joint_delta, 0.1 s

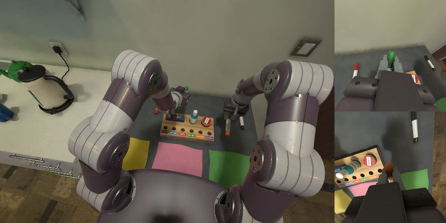R joints 5 28 21 95 0 32 1, 480 -225 966, 7 -1 -100, -9 -100 0, 17. L joints -20 22 30 109 0 -42 0, 553 9 1029, 82 -30 -49, -34 -94 0, 17. Torso joints 742. Base. Head 10 55. Camera 14 12 1608, 57 10 -82, 17 -99 0

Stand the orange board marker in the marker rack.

R501510475515499502501483 L478462560511500384504483 T498 B500500500
